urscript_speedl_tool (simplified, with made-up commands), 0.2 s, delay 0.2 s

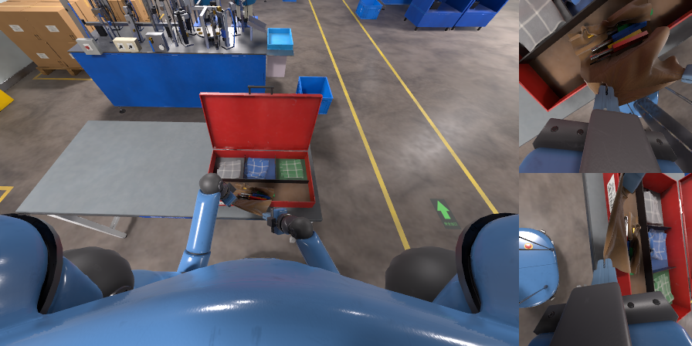R 31 750 245, -47 76 44, -3 -52 85, 2. L -123 729 312, 17 97 16, 70 0 -71, 2. Base. Head 0 58. Camera 1671, 0 85 53, 100 0 0

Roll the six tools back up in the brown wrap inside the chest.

right: speedl(in_tool([0.000, 0.000, 0.000, 0.00, 0.00, 0.00]), a=5)
right: rq_move(255)
left: speedl(in_tool([-0.044, 0.000, 0.015, -0.02, 0.08, 0.18]), a=5)
left: rq_move(255)
set_base([0.000, 0.000, 0.00])
set_head([0.00, 0.00])
